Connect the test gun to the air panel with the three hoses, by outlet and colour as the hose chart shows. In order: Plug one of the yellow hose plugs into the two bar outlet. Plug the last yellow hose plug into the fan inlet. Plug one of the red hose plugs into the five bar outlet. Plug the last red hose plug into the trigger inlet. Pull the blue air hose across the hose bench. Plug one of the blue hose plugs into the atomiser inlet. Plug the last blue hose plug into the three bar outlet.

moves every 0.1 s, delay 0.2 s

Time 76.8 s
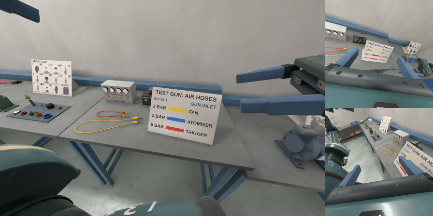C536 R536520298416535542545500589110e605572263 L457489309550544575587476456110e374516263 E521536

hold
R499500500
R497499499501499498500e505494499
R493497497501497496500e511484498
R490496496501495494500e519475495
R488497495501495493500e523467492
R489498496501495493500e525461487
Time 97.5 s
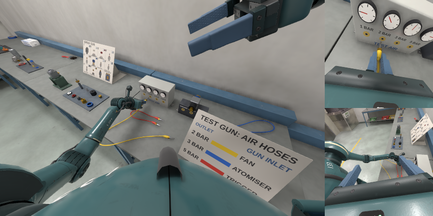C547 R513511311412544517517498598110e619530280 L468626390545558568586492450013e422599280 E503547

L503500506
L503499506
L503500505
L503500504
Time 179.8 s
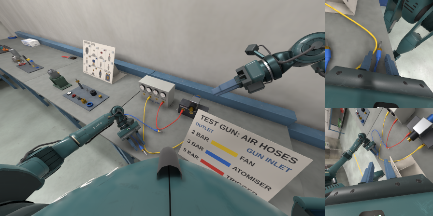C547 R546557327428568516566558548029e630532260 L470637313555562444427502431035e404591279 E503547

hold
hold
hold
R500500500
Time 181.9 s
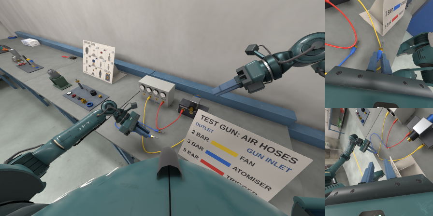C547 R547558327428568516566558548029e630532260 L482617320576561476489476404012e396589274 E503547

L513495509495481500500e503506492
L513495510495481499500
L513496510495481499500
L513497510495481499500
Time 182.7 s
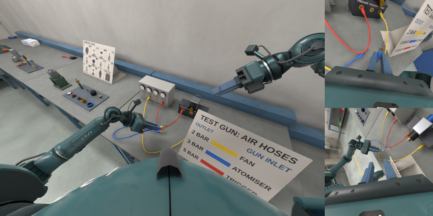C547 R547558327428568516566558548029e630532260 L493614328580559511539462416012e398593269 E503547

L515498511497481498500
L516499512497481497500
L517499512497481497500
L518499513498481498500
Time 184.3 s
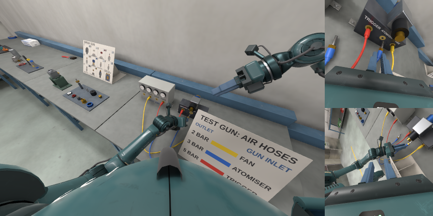C547 R547558328428568516566558548029e630532260 L534627350565555552576451456012e445607270 E503547

hold
hold
hold
hold
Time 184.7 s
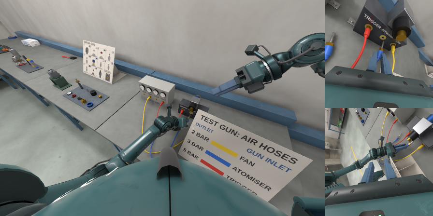C547 R547558328428568516566558548029e630532260 L535628350565555552576451456012e445607270 E503547

hold
hold
L502499501497496502500e505499504
L504499502493493504500e495490524
L504498502492492505500e485479543
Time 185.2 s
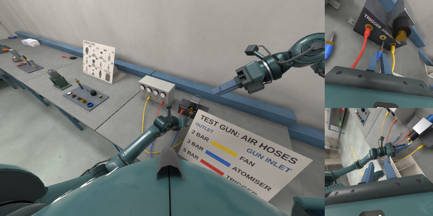C547 R547558328428568516566558548029e630532260 L534628350565555552576451456012e445607270 E503547

L500500503492492505500e487477539
L500501503495495503500
L502500503
L502500503
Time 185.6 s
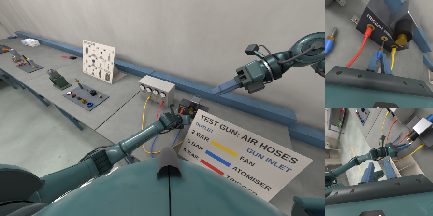C547 R547558328428568516566558548029e630532259 L536627351556565552583453470012e442601282 E503547

L502499504
L503500504
L504500505
L503500505
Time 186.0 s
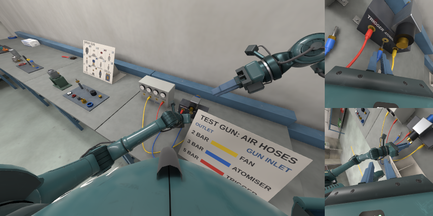C547 R547558328428568516566558548029e630532260 L536628352554566552584453472012e443600284 E503547

L503499506
hold
L501501504
hold
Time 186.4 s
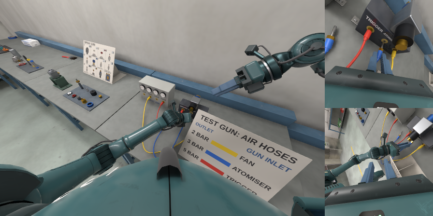C547 R547558328428568517566558548029e630532260 L538627354555566551583453472012e445599286 E503547

hold
hold
hold
hold
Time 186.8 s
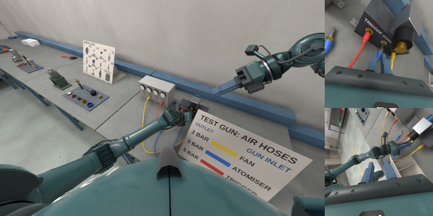C547 R547558328428568516566558548029e630532260 L538627354555566552583453472012e445599286 E503547

hold
L502500504
L505500509
L507500512
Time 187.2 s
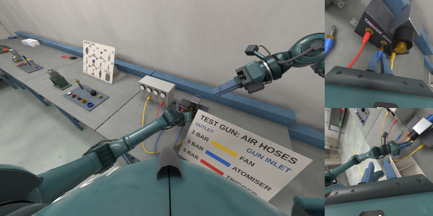C547 R547558328428568516566558548029e630532260 L538627354555566552583453471012e445599286 E503547

L508499515
L508500518
L509501519
L509501516
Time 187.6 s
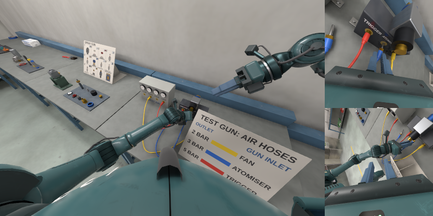C546 R547557328428568517566558549029e630532261 L539628356554568549584453472012e448597289 E503547

L508501511
L507500510
L506499511
L505500511
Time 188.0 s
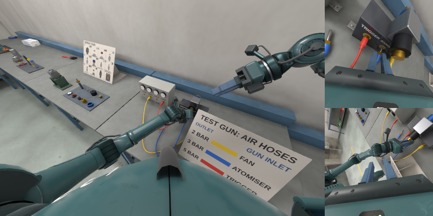C547 R547558328428568517566558549029e630532260 L540627359555567550584453471012e449596289 E503547

L504501511
L506503511
L509508507
L509507507
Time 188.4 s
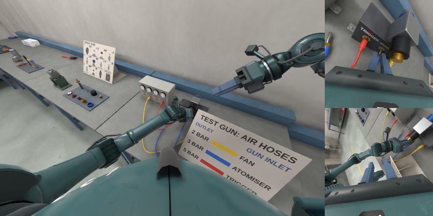C547 R547558328428568517566558548029e630532260 L540626361555566552584453471000e449595290 E503547

hold
L502503502500500500500
hold
hold
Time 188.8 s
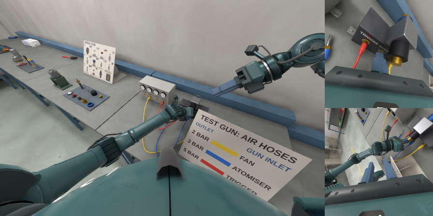C547 R547558328428568517566558548029e630532260 L541626362555566552584453472000e451595291 E503547

hold
hold
L488500493
L474495488499501501500
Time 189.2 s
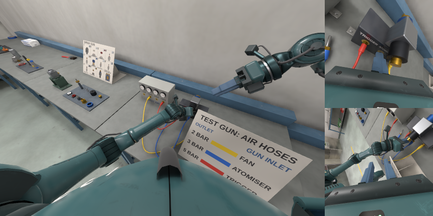C547 R547558328428568517566558548029e630532260 L541625362555566552584453471000e450595290 E503547

L462489483502503501500
L457486479505506502521
L453487478508508503500
L453488481510510504540
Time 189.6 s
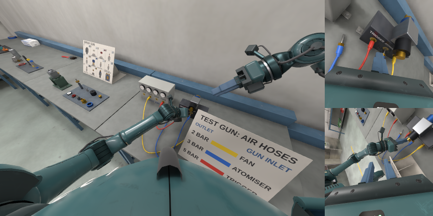C547 R547558328428568516566558548029e630532260 L531623357555566551584454470000e439597287 E503547

L458493489511511506535
L467499500511511508500
L481507514511509510500
L494513523509507510500
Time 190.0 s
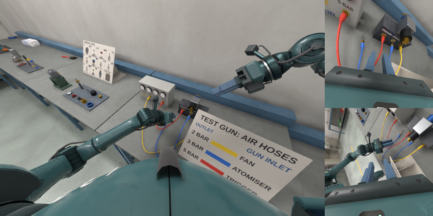C547 R547558328428568516566558548029e630532260 L512618350557562553581465453025e417596282 E503547

L502516522506504508500
L505514516503502504500
L504509509
L502504504501500501500
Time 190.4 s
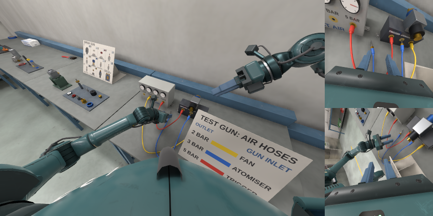C547 R547558328428568516566558548029e630532260 L507623357555563555579483441042e415593286 E503547

hold
hold
hold
hold
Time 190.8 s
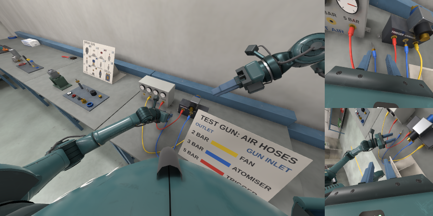C547 R547558328428568516566558548029e630532260 L508625360554563556579485441042e417593287 E503547

hold
L503506507501500499500e503498504
L506512513502501498500
L506517513
L504518509
L502516505
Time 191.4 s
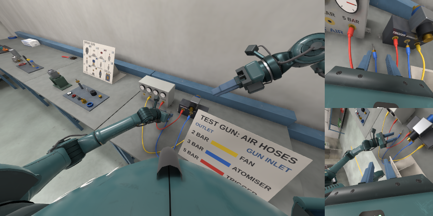C547 R547558328428568516566558548029e630532260 L510628363555561557579485440042e419592288 E503547

L501513502
L500511501
L501509500
L500506500
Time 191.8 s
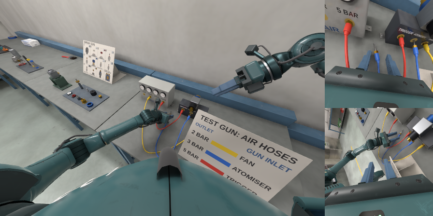C547 R547558328428568516566558548029e630532260 L511635365555561557578485440042e422593288 E503547

hold
hold
L500500499500500500460
L500500499500500500460
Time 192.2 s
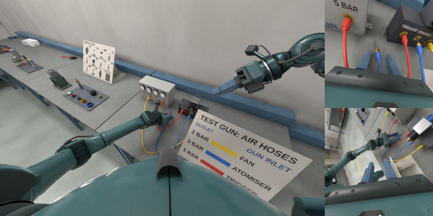C547 R547558328428568516566558548029e630532260 L511637366555561557578485440042e423594288 E503547

L500500500500500500464
hold
hold
hold
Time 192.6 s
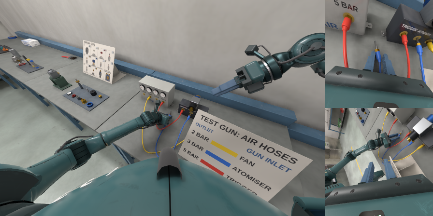C547 R547558328428568516566558548029e630532260 L511637365555561557578485440018e423594287 E503547

hold
hold
L500500500500500500516
hold
hold
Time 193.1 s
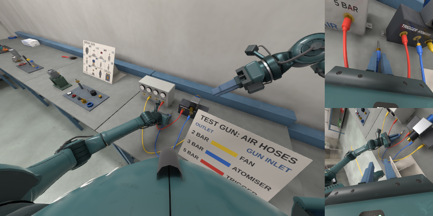C547 R547558328428568516566558548029e630532260 L511637365555561557578485440013e423594288 E503547

hold
hold
hold
hold
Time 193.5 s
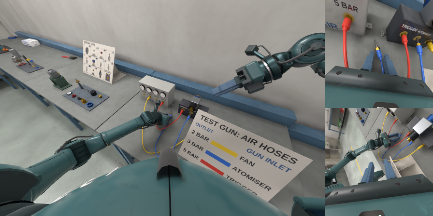C547 R547558328428568516566558548029e630532260 L511637365555561557578485440029e423594288 E503547

hold
hold
L495491496
L492482492500500499500
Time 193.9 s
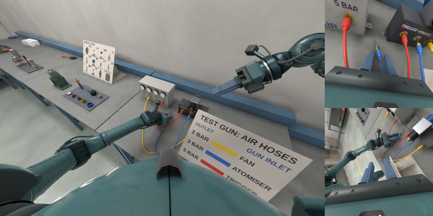C547 R547558328428568516566558548029e630532260 L511637365555561557578485440029e423594288 E503547

L495478488497499494500
L503479486494498490500
L512480485492497487500
L519482485491496485500
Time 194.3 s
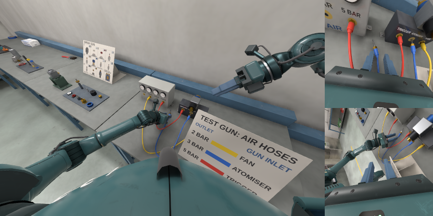C547 R547558328428568516566558548029e630532260 L509631362557560556578481441029e418594286 E503547

L523485486492495484500
L524487487492495485500e512510491
L525489489493495485500
L525492492494495485500
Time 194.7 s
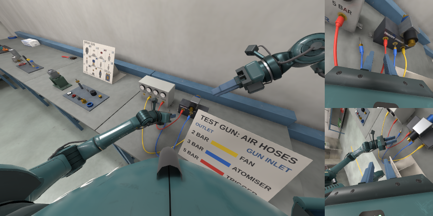C547 R547558328428568516566558548029e630532260 L516624356566554553575458448029e419597282 E503547

L522496495494496487500
L518498498496496490500
L513501500497497492500
L509502500498498494500
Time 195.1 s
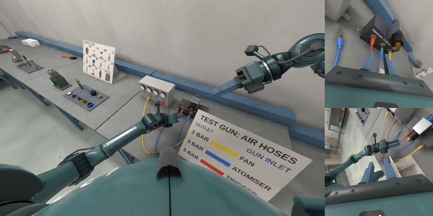C547 R547558328428568516566558548029e630532260 L526620352573544552567439459029e426602278 E503547

L507503502498498496500
L506504503499498496500
L506504504499498496500
L505506505499499497500
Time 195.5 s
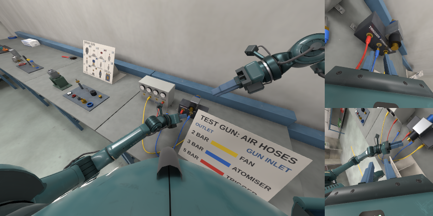C547 R547558328428568516566558548029e630532260 L530621353574540554563431464029e431604276 E503547

hold
L501502502
hold
hold
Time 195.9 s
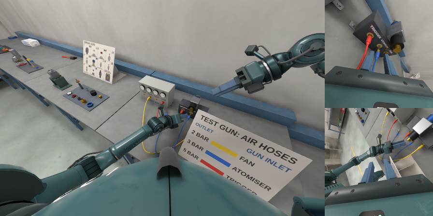C547 R547558328428568516566558548029e630532260 L532623354575537554560428465029e434604276 E503547

hold
hold
hold
hold
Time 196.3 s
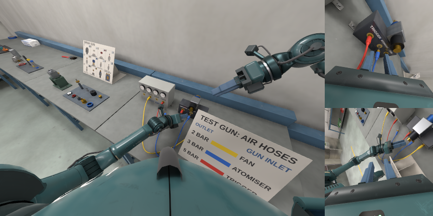C547 R547558328428568516566558548029e630532260 L532623354575537554560428465029e434604276 E503547

hold
hold
hold
hold
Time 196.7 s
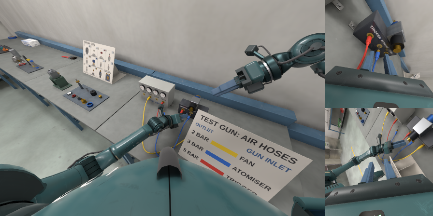C547 R547558328428568516566558548029e630532260 L532623354575537554560428465029e434604276 E503547

hold
hold
hold
hold
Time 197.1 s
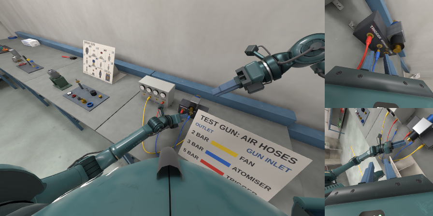C547 R547558328428568516566558548029e630532260 L532623354575537554560428465029e434604276 E503547

hold
hold
hold
hold
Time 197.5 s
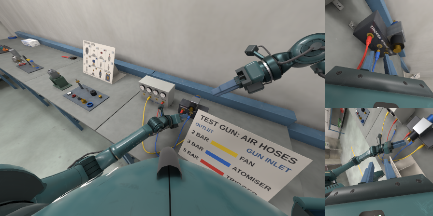C547 R547558328428568516566558548029e630532260 L532623354575537554560428465029e434604276 E503547

hold
hold
hold
hold
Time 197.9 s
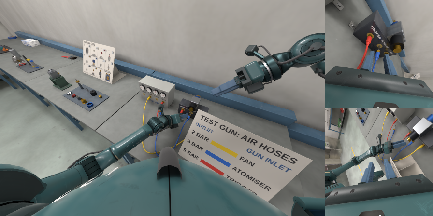C547 R547558328428568516566558548029e630532260 L532623354575537554560428465029e434604276 E503547

hold
hold
hold
hold
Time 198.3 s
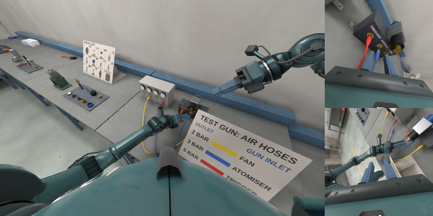C547 R547558328428568516566558548029e630532260 L532623354575537554560428465029e434604276 E503547

hold
hold
hold
hold
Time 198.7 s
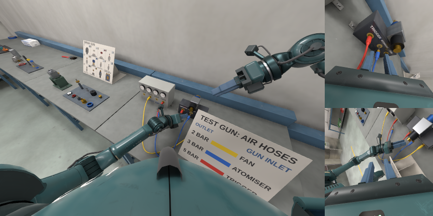C547 R547558328428568516566558548029e630532260 L532623354575537554560428465029e434604276 E503547

hold
hold
hold
hold
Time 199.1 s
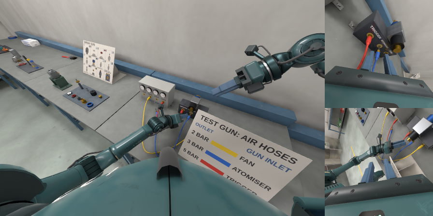C547 R547558328428568516566558548029e630532260 L532623354575537554560428465029e434604276 E503547

hold
hold
hold
hold
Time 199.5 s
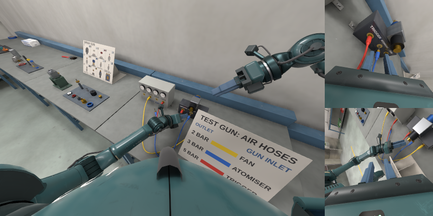C547 R547558328428568516566558548029e630532260 L532623354575537554560428465029e434604276 E503547

hold
hold
hold
hold
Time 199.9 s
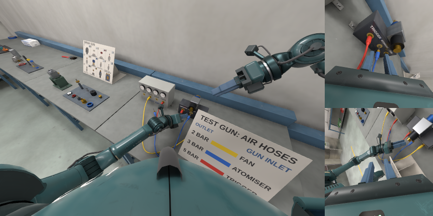C547 R547558328428568516566558548029e630532260 L532623354575537554560428465029e434604276 E503547

hold
hold
hold
hold
